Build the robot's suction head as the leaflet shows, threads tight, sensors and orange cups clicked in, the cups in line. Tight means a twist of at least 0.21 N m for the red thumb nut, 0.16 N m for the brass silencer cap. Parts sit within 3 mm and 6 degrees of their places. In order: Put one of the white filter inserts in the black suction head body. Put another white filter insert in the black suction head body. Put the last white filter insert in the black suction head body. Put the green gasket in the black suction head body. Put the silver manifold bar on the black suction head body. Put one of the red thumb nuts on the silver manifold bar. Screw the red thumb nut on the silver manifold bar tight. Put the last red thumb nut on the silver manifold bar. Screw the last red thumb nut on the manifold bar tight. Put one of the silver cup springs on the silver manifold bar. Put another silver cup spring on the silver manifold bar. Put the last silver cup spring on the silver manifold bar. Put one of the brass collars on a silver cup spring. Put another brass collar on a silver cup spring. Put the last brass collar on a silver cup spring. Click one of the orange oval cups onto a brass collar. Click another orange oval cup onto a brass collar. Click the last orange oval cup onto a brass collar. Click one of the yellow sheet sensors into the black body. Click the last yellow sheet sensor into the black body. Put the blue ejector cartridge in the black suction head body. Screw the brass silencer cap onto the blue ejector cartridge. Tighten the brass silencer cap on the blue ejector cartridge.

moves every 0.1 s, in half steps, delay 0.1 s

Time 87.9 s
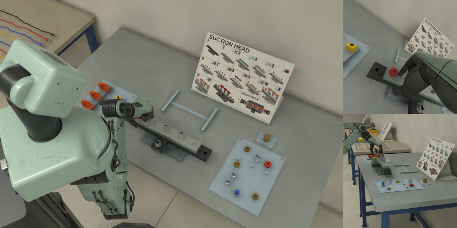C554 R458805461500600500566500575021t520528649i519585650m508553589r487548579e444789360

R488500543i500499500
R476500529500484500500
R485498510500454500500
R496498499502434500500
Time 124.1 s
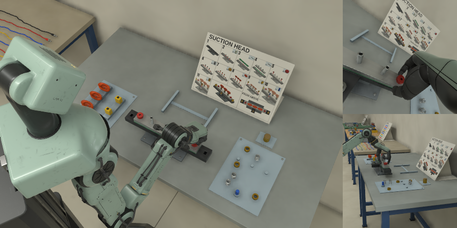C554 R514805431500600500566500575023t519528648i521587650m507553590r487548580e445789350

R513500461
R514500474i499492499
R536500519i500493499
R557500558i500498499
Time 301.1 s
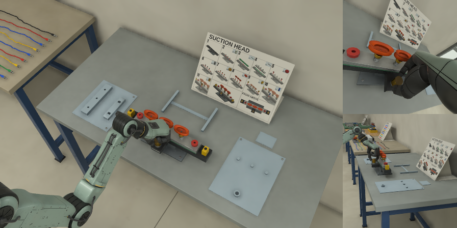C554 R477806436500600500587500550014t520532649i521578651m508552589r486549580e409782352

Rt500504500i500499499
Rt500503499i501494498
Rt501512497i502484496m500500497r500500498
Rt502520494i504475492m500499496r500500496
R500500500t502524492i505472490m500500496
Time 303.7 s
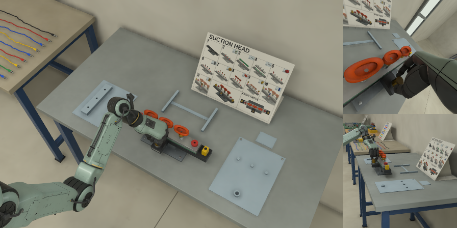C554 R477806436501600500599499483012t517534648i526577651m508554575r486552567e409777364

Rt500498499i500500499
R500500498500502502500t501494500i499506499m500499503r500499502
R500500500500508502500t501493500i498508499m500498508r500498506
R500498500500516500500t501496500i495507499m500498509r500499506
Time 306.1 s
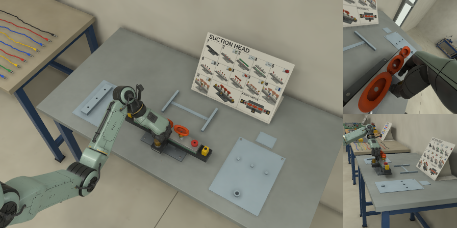C554 R477805443500600500591500459020t525530648i520584650m508553589r486549579e412770376

R500502468
R501502462
R487502460
R474502456i496506500
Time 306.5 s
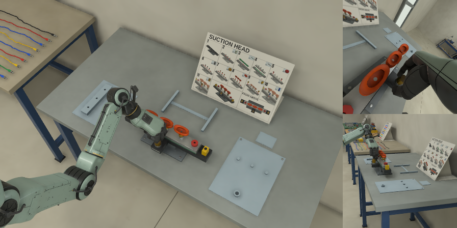C554 R475805441501600502592500461018t520529648i523579650m508553589r486549579e410773372

R466502449
R474504436i492502500
R519504420
R559504409i487494498
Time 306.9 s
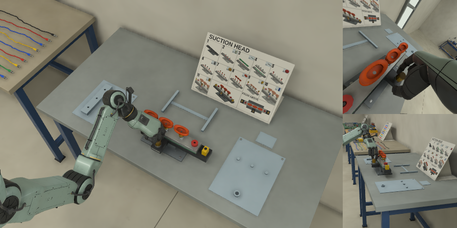C554 R471805440501600503593500464023t520529648i530590651m508553589r486549579e408775368

R551492468i496493498
R523502521i500497499
R506508545i500499500
R501502538
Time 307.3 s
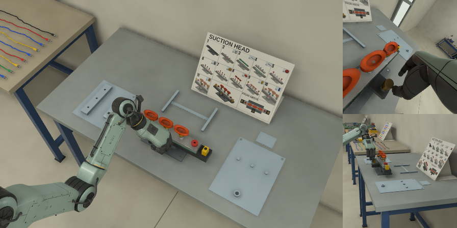C554 R480805429500600501591501459021t518529648i520585650m508553589r486549579e412775366

R508496529t511498501
R523496523t513502501
R529500524t511506500
R523500525t507510500
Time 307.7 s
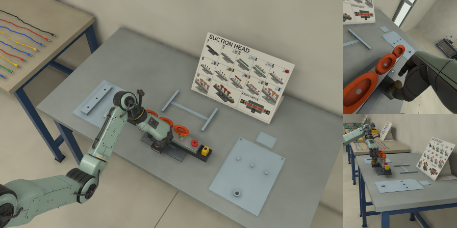C554 R481805436500600500591500459029t518521649i520585650m508553589r486549579e414772371

R493500521t503508499
R466498514t497502500
R461500489t495499500
R474502466500494500500t496498500
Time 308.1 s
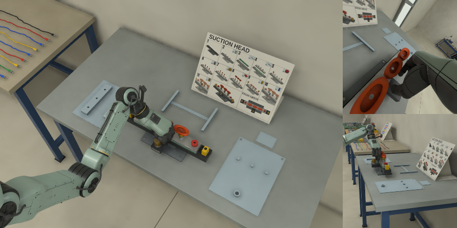C554 R481805441500600500591500459019t524531649i520585650m508553589r486549579e414770375

R490502472500464500500
R499502490500434500500t499499500
R500500498500422500500
R498500500500420500500
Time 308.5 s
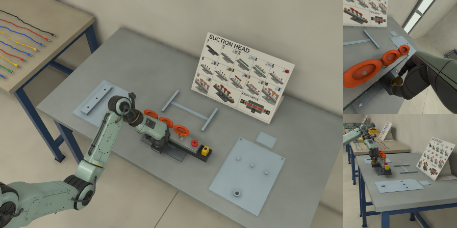C554 R477806436500600500599500484021t520529649i520585650m508553589r486549579e410777364

R500500500500420500500
R502500500502426500500t500501500
R502500500502452500500t500505500i501496500
R500502500502482500500
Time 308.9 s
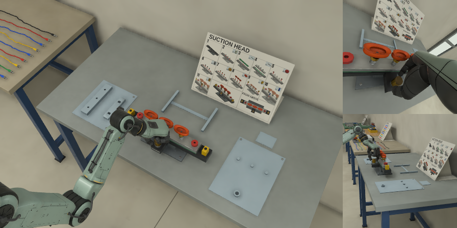C554 R477806436500600499590500543021t519529649i520585650m508553589r486549579e408782353

Rt500505500i500495500
Rt500504500i500496500
R500500500500500500500t500501500i500496500
Ri500499500
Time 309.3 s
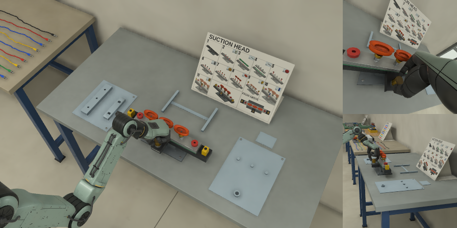C554 R477806436500600500587500550013t519534649i520579650m508553589r486549579e408782351

Rt501508498i501492498m500500499r500500499
Rt502518495i503483495m500499496r500500496
Rt502526492i504476492
Rm500500496r500500497
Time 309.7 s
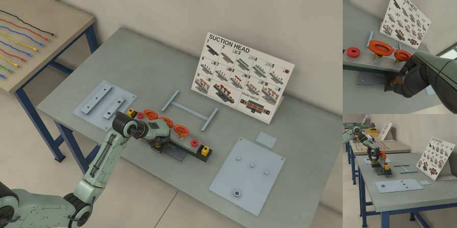C554 R477806436500600500587500550011t520535648i521577650m508553588r486549578e408782351

Rt502525492i504476492m500500496r500500497
R502498500500512500500m500500496r500500497
R502498500500528500500m500500496r500501497
R500500500500534500500m500500496r500501497
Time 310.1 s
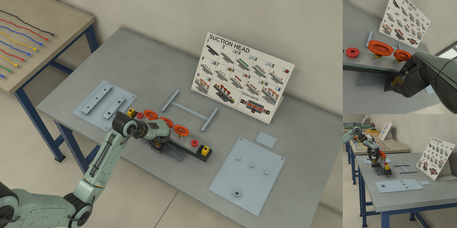C554 R477806436500600500589500546010t520536649i521577650m508552582r487549573e408782352

R500500500500536500500
R500500498500536500500t506525492i503477492m500501497r500501497
R500498498500536500500
R501498496498536500500
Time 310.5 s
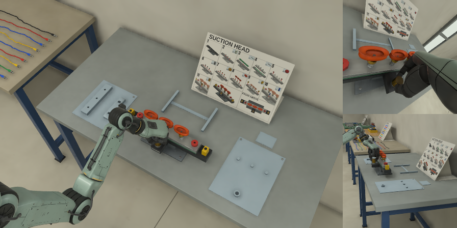C554 R477806436500600501598500521009t514536648i522576650m509553578r486550570e408781356

R501500496498538500500t512525492m500501499r500501498
R501500496498538500500
R499498496500536500500t515525492
R498496498500526500500
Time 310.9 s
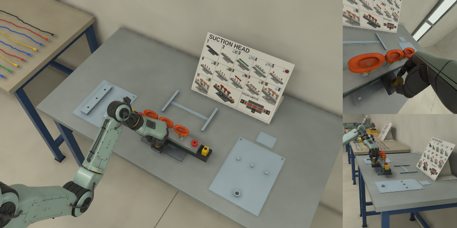C554 R477806436501600500600499494009t511536648i522576650m508554576r486552567e409778362

Rt515525492i503479492
hold
hold
Rt510515496i501487496
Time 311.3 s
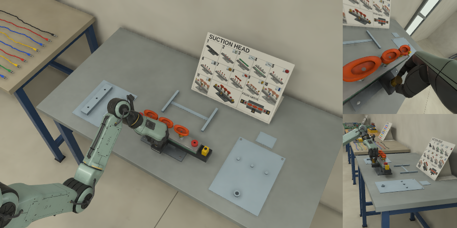C554 R477806435501600500598499482009t514537648i523576650m508554576r486552567e409777364

Rt501503500i499498500
Rt499500500i499500500
Rt500499500i500501500
hold
Rt502499500
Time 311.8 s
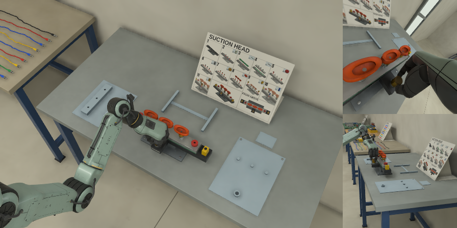C554 R477806436501600500598499482012t512535648i522578650m508554576r486552567e409777364

Rt502496500i500503500
R500496500t504493500i499506500m500499505r500498505
R500476500t505494500i498507499m500498509r500498506
R500454498500498502500t504499501i498501500m500498509r500499506
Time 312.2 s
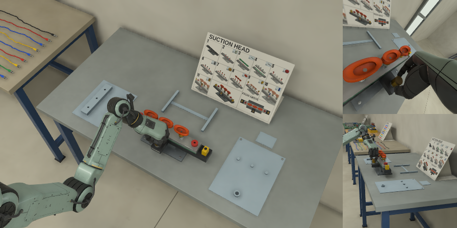C554 R477805436501600500598499483018t514531648i522582650m508554577r486551568e410777364

R499430496500486502500t503498500i499502500m499500507r500499507
R495416491500474500500t501495500i499505500m499500503r500499506
R488412482500470500500t501492500i500509500m500500503r500499504
R483418474498470500500t501490500i500510500m500500502r500500502
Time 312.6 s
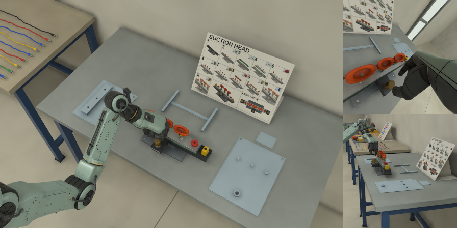C554 R476791435500600500600500493024t519526648i520586650m508552588r487549578e411776366

R482434471498472500500t501489500i500510500r500500501
R484450472500476502500t500492500
R485468476500484502500
R487482480500492500500
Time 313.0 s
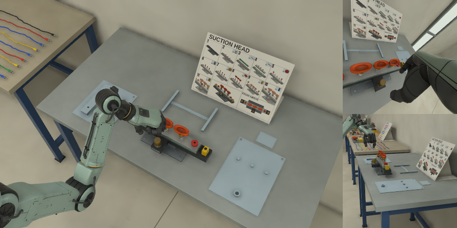C554 R473776429500600500599499514043t520514649i520599650m508552589r487549579e412776364

R491492489498496500500
hold
R500500500500500502500
hold
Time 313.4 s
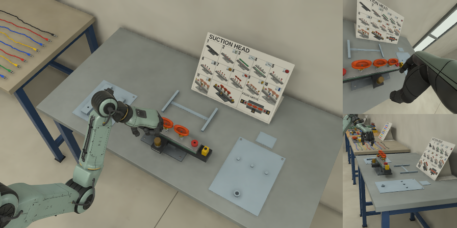C554 R471773426501600500598499518044t519513649i520600650m508552589r487549579e412777363

R502500500
hold
hold
hold
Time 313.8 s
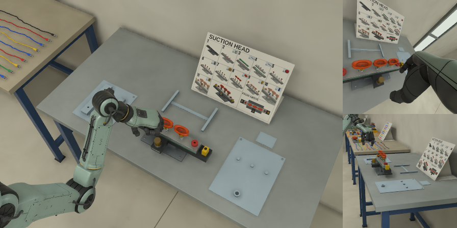C554 R471773426500600500598500518044t519513649i520600650m508552589r487549579e412777364

hold
hold
hold
hold
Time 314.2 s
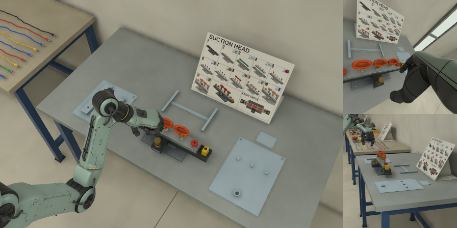C554 R471773426500600500598500518044t519513649i520600650m508552589r487549579e412777364

hold
hold
hold
hold
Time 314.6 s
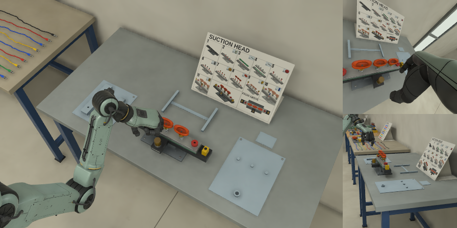C554 R471773426500600500598500518044t519513649i520600650m508552589r487549579e412777364

done
